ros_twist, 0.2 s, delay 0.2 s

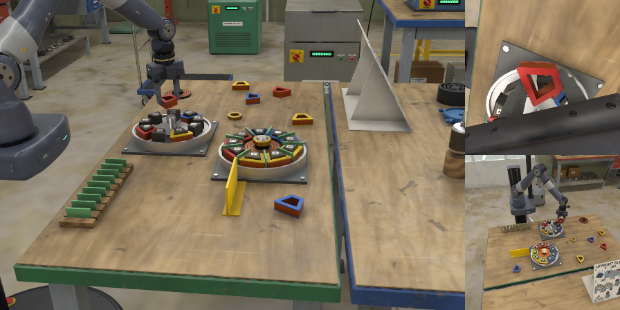R 398 394 94, 1 1 -100, 78 62 1, 52. Base. Camera 803 -1153 641, -12 89 -43, 99 12 -3

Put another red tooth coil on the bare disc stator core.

twist: {linear: {x: -0.083, y: -0.176, z: -0.006}, angular: {x: 0.05, y: 0.03, z: -1.11}}
gripper: {position: 0.044}
cmd_vel: {linear: {x: 0.000, y: 0.000}, angular: {z: 0.00}}
